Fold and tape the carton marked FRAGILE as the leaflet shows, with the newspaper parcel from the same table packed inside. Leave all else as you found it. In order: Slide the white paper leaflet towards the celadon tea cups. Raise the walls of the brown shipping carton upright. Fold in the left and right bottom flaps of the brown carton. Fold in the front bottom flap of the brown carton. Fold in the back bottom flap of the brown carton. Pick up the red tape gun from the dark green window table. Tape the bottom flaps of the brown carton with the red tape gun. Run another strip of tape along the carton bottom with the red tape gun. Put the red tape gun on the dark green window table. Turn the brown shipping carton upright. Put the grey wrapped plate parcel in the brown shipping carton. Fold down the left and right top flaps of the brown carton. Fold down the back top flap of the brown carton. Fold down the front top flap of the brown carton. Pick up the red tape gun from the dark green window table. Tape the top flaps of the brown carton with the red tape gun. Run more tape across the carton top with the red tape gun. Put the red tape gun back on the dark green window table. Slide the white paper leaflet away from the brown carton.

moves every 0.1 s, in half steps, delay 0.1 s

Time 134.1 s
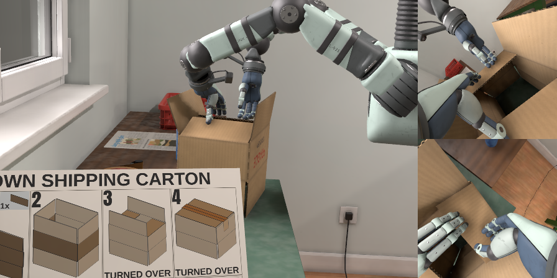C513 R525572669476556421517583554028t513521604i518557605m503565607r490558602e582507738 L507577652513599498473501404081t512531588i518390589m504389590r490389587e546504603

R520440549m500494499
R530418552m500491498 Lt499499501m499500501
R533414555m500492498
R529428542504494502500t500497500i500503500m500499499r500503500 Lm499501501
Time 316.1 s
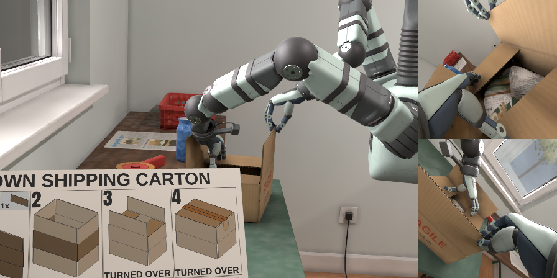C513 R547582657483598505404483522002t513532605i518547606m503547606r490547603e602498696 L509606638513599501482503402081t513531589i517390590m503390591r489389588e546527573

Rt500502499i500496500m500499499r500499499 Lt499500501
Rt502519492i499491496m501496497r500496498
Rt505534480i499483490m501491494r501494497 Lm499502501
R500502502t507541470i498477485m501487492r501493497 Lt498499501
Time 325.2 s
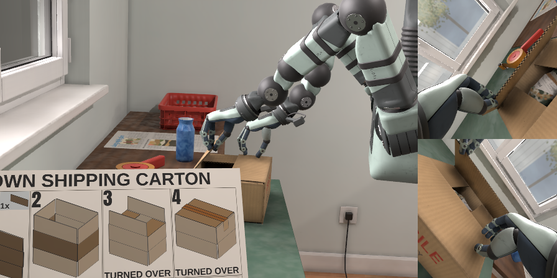C513 R532600660483598501402482506023t512521604i517556605m503557605r489557602e585510701 L504585614475597507593526473000t514469605i518458605m505457603r489461602e575502563

hold
L509518505501500496500t503466481i497522488m500505497r501503499
Rt501494501 L528528506501496496500t501487496i499508497m500502499r500501499
L548540506499494494500t501500500i501500500m501500500r500500499
L547548508496496487500t501499499i500499500m500499500r500500499
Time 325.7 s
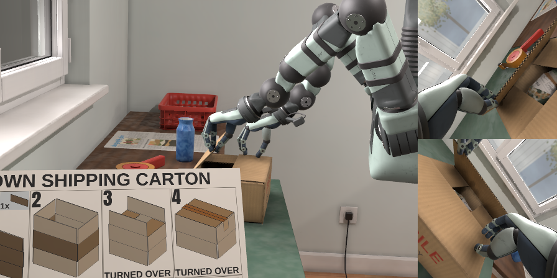C513 R532600659483598501402483506023t512521604i517556605m503557605r489557602e585510702 L507587614475597507593526476001t513471605i518458606m504457603r489460602e576501565

L539546507496500481500t501497499i500501500m500501500r500501500e482510502
Rt502495501 L528542502495500477500t501498500i500501500m500501500r500500501e479516493
L518538498493500475500t500502500i500498500m501498500r500498500
Rt501496501 L510532501493500475500t500505500i500493500m501494500r500493500
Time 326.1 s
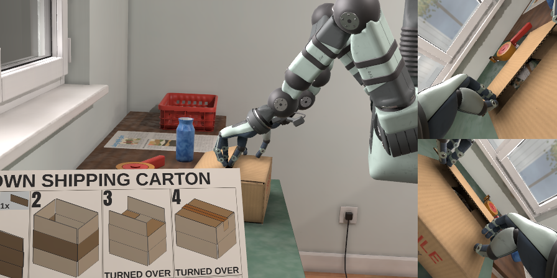C513 R532600660483598501402483506023t513521604i517556605m503557605r489557602e585510702 L514596614488599503596513476001t514469605i518455606m505456604r489460602e572503567

L504524502495500479500t500501500i499497499m500496501r500495500
L500516500496500487500t500503500i499492498m500495501r500493500
L501510496t499504500i499489496m499493501r500491500
Rt500496501 L499508492t499508500i499485497m499489501r500491500
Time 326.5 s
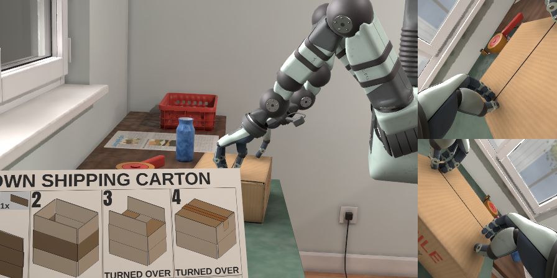C513 R532600660483598501402483506022t513522604i517556605m503557605r489557602e585510701 L515600614500600500597501476009t514472605i518451604m505451604r489453601e570504568

L499508492t498513500i499482498m499486501r500490501
Rt500496501 Lt498518499i500490501m499483501r500489501
Lt498521499i501494503m498479501r500488500
Lt498522498i501496503m498476500r500488500
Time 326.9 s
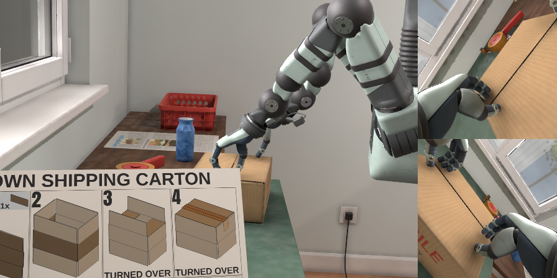C513 R532600660483598501402483506022t512522605i517556605m503557605r489557602e585510701 L514600613500600500597500476036t513484604i517433603m504438604r489440602e570504567

Rt501496501 Lt499517498m498479500r500491500
Lt499509499i500496501m499487499
Lt500498501i500497500m501503500
Lt501503502m501510501
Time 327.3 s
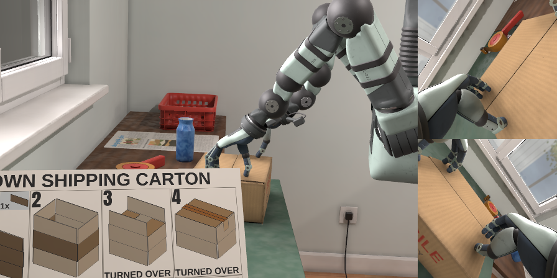C513 R532600660483598501402483506022t512522605i517556605m503557605r489557602e585510701 L515600612499600500597501476067t512503603i517433605m502415604r489430602e570504567

Lt501501501m501513501
Lt501498501m500506501
R504504502t501493500i500503500m500503500r500503500 Lt500493500m500505500
R503484504t501489500i500506500m500506500r500506500
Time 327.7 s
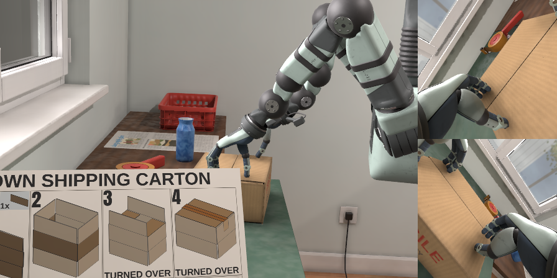C513 R532600660483599501402483506022t513522605i517556605m503557605r489557602e585510702 L514600613499600500597501476061t513502604i517432605m503426605r489429602e570504567

R503464508t501485500i500509500m500508500r500508500
R499450510t500493500 Lt500493500
R488456515496500499500t499502500i500501500m500501500r500501500e517494524 Lt500493501
R459474525488504500500t499502500i500502500m500503500r500503500e499516542 Lt500493501m500501501
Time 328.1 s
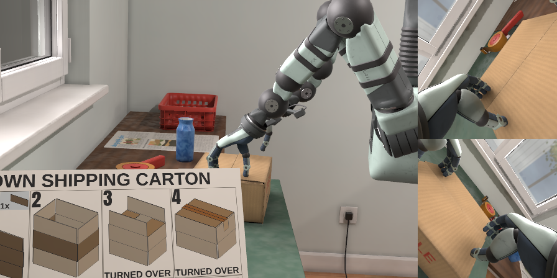C513 R532592661483598501402483506043t513510605i517565605m503565605r489565602e591507707 L515600612500600500597500476058t512500604i517430605m503428605r489429602e570504567

R435492536480510501500t499498500i500505500m500506500r500506500e483534550 Li500501501
R426500543478510501500i500506500 Lt501484500i500507500m500504500
R426500543475510503500 Lt502470497i500514498m501507499
R428500543475510503500t500498500 Lt503460492i500520496m501510498
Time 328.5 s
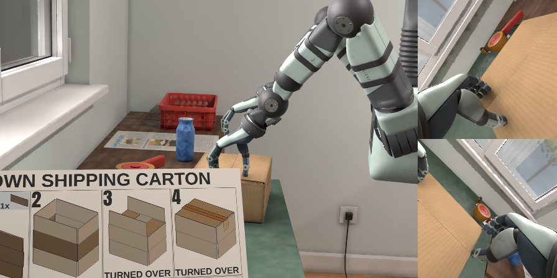C513 R518590668482598488402484514048t512509605i517569605m503570605r489570602e588515720 L514600613500600500597500476051t513495605i517432605m503430605r489429602e571504567

R428500545475510503500 Lt502469492i500513498
R428500543477510503500 Lt500493498i500501500m500501500
R428504543477512503500 Lt499511504i500492502m500497501
R426514541475512503500 Lt498519506i500489503m500495502
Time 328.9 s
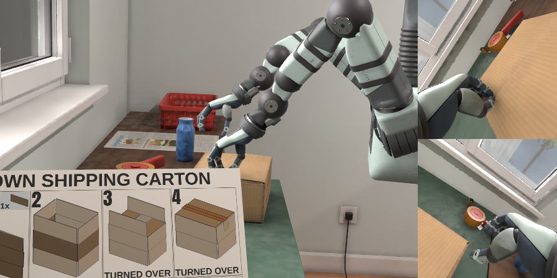C513 R501590677479594472404486525050t512508605i517570605m503570605r489571602e585523726 L514600613500600500597500476008t515463598i517447603m504438603r489429602e570504567

R426524539475510503500 Lt499519505i500489502m500495502
R427528537475510503500 Lt499516503i500490501m500496501
R427526533473512503500 Lt499512501m500497500
R425524533475512503500 Lt499510501i500494500m500496500
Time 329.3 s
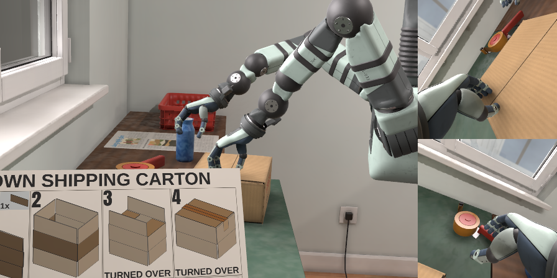C513 R484594684475587457407490535050t512508605i517570605m503570605r489571602e579534728 L514600613499600500597501476032t513480604i517436605m504434605r489429602e571504567

R425528535475510503500 Lt499508501
R429540531477510503500 Lt500507501i500496501
R436550528477510503500
R436552528479510503500 Lt500506500
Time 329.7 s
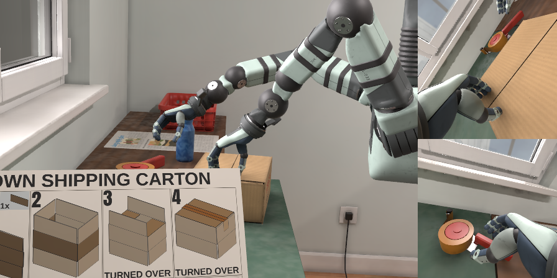C513 R468601690470578445410496543050t512508605i517570605m503570605r489571602e571548724 L514600613499600500597501476040t513485604i517434605m504431605r489429602e571504567

R444546525482508502500 Li500497500
R470526514
R493506505498502502500 Li500496500
R502498502500502502500
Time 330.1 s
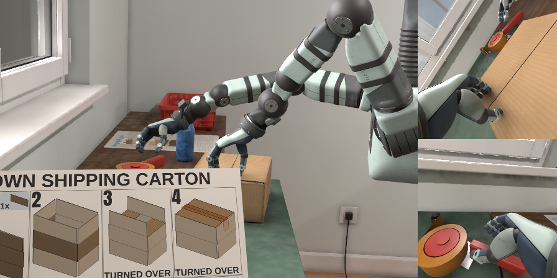C513 R458609694468571438412501547050t512508605i517570605m503570605r489571602e566557719 L514600613500600500597500476043t513487604i517434605m504430605r489429602e571504567

R504500502
R502506500
R498520498
R493534493
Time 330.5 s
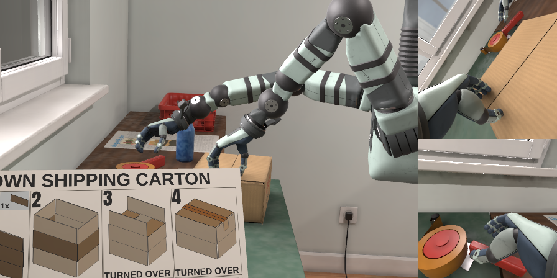C513 R458609694467571438412500547050t512508605i517570605m503570605r489571602e566558718 L514600613500600500597500476044t513488604i517433605m504430605r489429602e571504567

R491540491500502502500
R493538491
R496530498
R500524500
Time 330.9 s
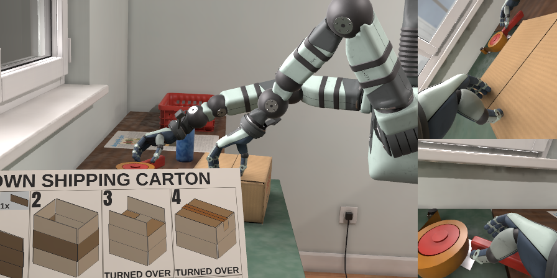C513 R456617692466571438412500548050t512508605i517570605m503570605r489571602e564565714 L514600613500600500597500476044t513488604i517433605m504430605r489429602e571504567

R502520502
R502516500
hold
hold
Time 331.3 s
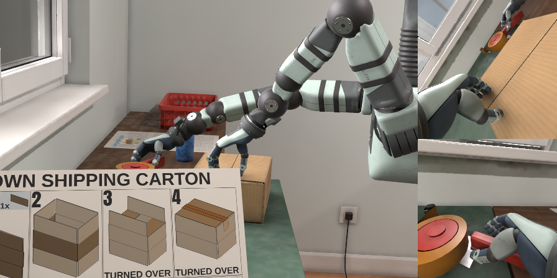C513 R456621692466571438412500548050t512508605i517570605m503570605r489571602e563567713 L514600613500600500597500476044t513488604i517433605m504430605r489429602e571504567

R504500502i500499500m500499500r500499500
R504500502t500503499i500495500m500496500r500496500
Rt500504499m500495500r500495500
Rt500504500i500495500m500495500r500495500
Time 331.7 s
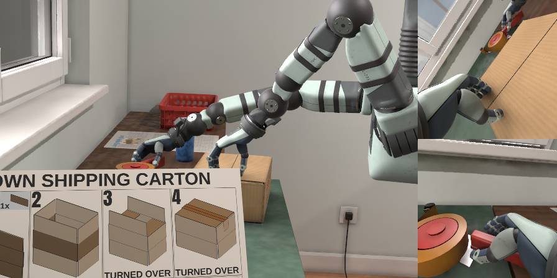C513 R456621692466571438412499548046t513510604i517568605m503568605r489569602e563567713 L514600613500600500597500476044t513488604i517433605m504430605r489429602e571504567

Rt500505500i500495500m500495500r500495500
Ri500495500m500495500r500495500
Rt500504500i500495500m500495500r500495500
Rt500504500i500496500m500495500r500495500
